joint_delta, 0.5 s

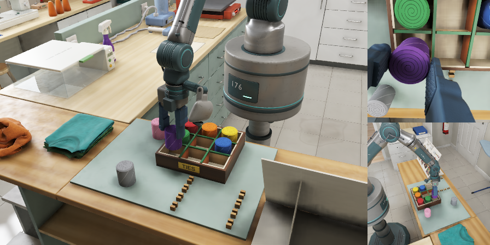R joints -7 44 100 0 35 3, 590 73 132, 0 0 -100, -8 100 0, 51. Torso joints 355. Base. Camera 1172 685 703, -59 -60 -53, -70 72 -4

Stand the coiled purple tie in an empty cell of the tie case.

R500522496500482501492 B500500500
